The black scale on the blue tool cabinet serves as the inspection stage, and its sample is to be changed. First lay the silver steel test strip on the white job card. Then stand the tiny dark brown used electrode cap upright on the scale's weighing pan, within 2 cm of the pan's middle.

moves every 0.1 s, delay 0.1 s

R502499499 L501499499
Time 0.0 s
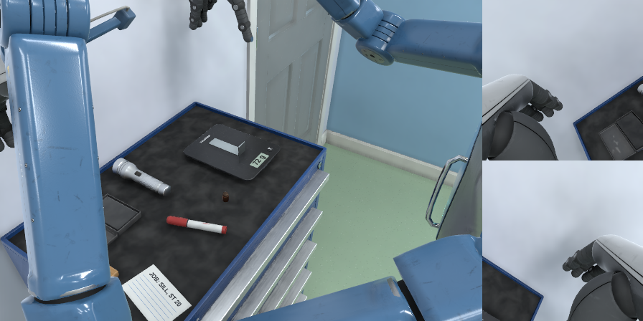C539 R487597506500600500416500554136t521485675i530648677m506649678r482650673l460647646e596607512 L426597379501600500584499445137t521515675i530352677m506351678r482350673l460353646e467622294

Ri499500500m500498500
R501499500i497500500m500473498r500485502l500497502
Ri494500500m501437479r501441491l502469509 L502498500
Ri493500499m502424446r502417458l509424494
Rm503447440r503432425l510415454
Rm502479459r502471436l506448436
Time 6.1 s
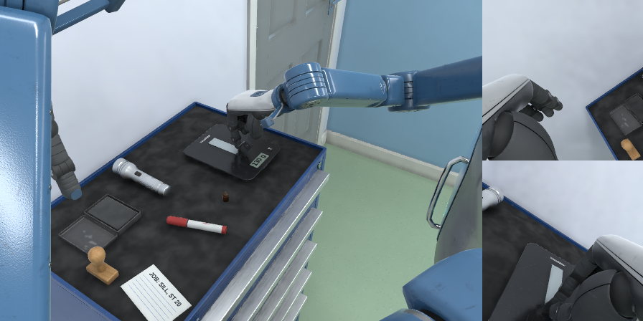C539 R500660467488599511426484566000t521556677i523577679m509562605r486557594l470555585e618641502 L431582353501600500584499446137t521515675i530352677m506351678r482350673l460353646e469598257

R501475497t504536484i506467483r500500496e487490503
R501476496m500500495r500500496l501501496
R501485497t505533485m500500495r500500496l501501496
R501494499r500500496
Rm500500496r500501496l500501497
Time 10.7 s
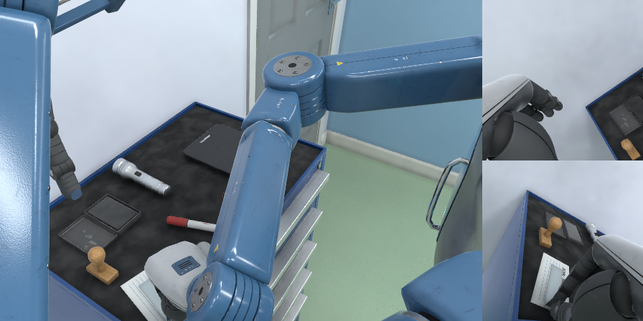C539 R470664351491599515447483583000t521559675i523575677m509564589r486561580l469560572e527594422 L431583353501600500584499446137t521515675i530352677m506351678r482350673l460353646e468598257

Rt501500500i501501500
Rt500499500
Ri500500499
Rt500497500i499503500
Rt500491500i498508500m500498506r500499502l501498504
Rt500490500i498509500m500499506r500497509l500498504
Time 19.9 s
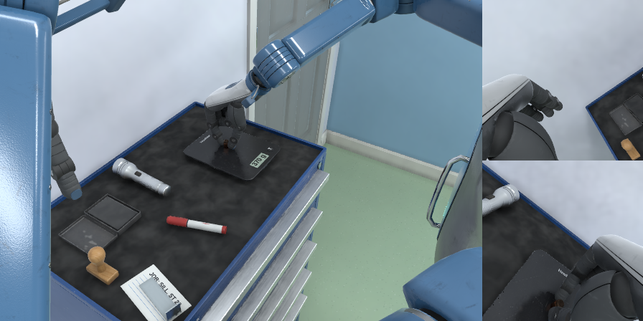C539 R489661474500600500415500552001t521551676i522582678m510564589r486560580l469559572e607576522 L431582353501600500584499446137t521515675i530352677m506351678r482350673l460353646e469598256

hold
R501500500
Rt502511497i502490497r500501499
R501499501t501504499i501497499
Rt500499500i500501500r500499500
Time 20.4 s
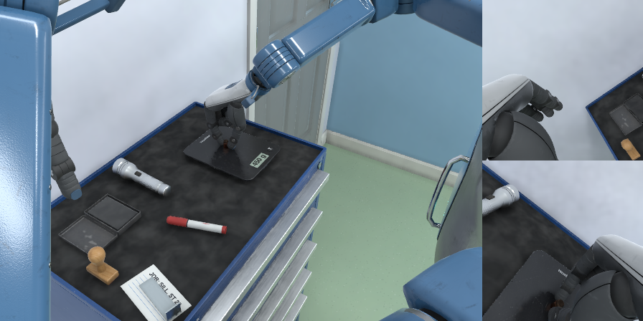C539 R489661474500600500415500552001t521551676i523582678m510564589r486560580l469559572e607576522 L431583353501600500584499446137t521515675i530352677m506351678r482350673l460353646e469598256

Rr500499500
Rt500499500
Ri499501500
Rt500497500i499503500
Rt500493500i499508500m500498504r500499502l501498503
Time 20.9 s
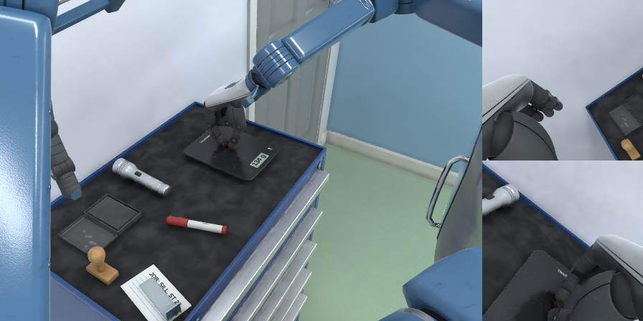C539 R489661474500600500415500552004t521548677i522584678m510564589r486560580l469559572e607576522 L431582353501600500584499446137t521515675i530352677m506351678r482350673l460353646e469598256

Rt500492500i499510500m500499505r500498506l500498505
Rt500495500i499509500m499498510r500499505l501496506
Ri499506500m499500507r500499509l501498507
Rm499501506
R501498500t500497500i499504500m500500503r500499506l500501504
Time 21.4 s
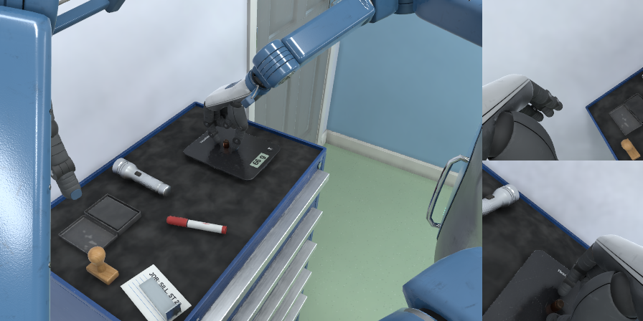C539 R489661474500600500415500552016t521541677i521596678m509562599r486558587l469555579e607576522 L431582353501600500584499446137t521515675i530352677m506351678r482350673l460353646e469598256

R501491500t500495500i499505499m500500503r500500503l501500502e498493500
R502482500i500501500m500500503l501500502
R503471499i500498500m500500503
R505464498l500500501
R509460495i500497500m500500502e505479501
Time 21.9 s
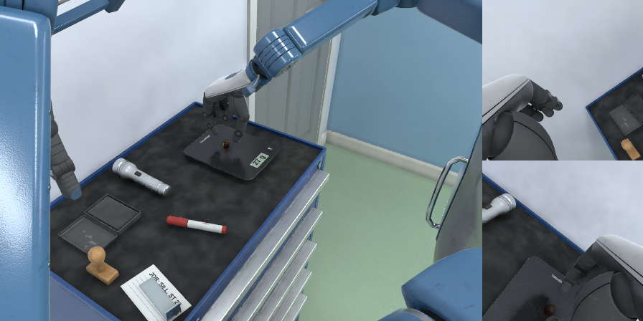C539 R490652474499600500415499552023t521536677i521599678m509562604r486557594l470555584e608572522 L431582353501600500584499446137t521515675i530352677m506351678r482350673l460353646e469598256

R513460493
R515464492
R515471492i500499500
R513479493
R510483494
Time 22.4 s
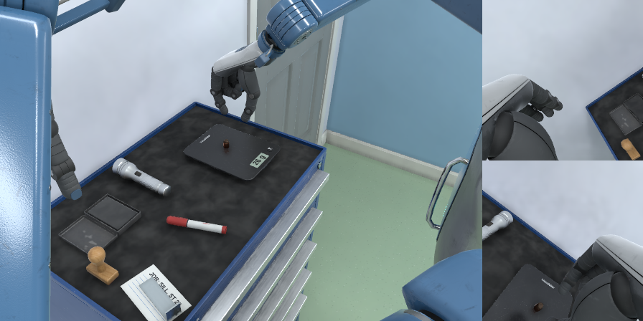C539 R496635470499600500415499552022t521536677i521598678m509562605r486557594l470555584e613563523 L431582353501600500584499446137t521515675i530352677m506351678r482350673l460353646e469598256

R507491496
R503497499
hold
hold
hold
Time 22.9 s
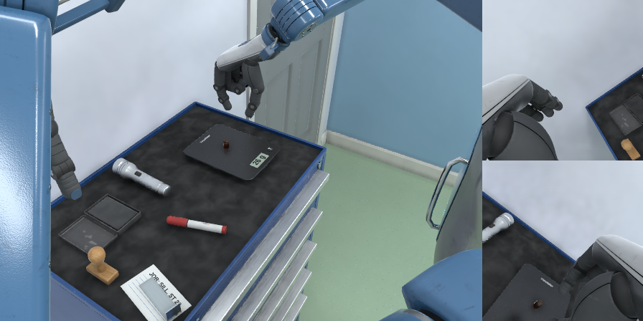C539 R498631469500600500415500552022t521536677i521598678m509562605r486557594l470555584e614561523 L431583353501600500584499446137t521515675i530352677m506351678r482350673l460353646e469598257

hold
hold
hold
hold
hold
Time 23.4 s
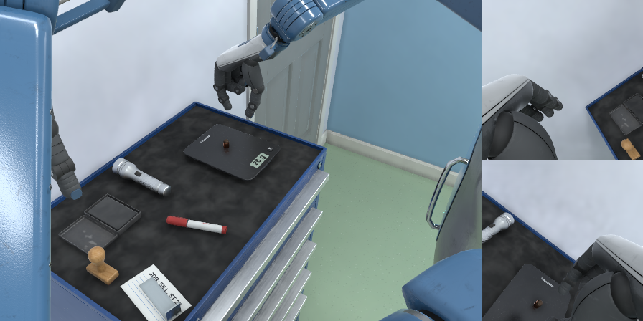C539 R498631468500600500415500552022t521536677i521598678m509562605r486557594l470555584e614561523 L431582353501600500584499446137t521515675i530352677m506351678r482350673l460353646e469598256

hold
hold
hold
hold
hold
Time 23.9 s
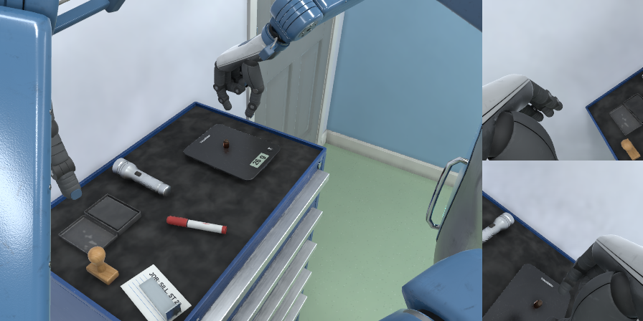C539 R498631469500600500415500552022t521536677i521598678m509562605r486557594l470555584e614561523 L431582353501600500584499446137t521515675i530352677m506351678r482350673l460353646e469598256

done
